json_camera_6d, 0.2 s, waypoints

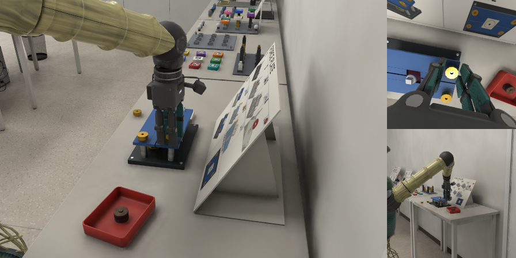R -57 12 876, 0 86 50, -28 48 -83, 34. Base. Camera 1358, 1 -87 -50
{"arm": {"position": [-0.057, 0.012, 0.876], "rotation": [0.960, 0.141, -0.242, -0.280, 0.484, -0.829], "gripper": 0.034}, "base": [0.000, 0.000, 0.000]}

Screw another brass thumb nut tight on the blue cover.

{"arm": {"position": [-0.057, 0.012, 0.876], "rotation": [0.992, -0.062, 0.113, 0.129, 0.503, -0.855], "gripper": 0.034}, "base": [0.000, 0.000, 0.001]}
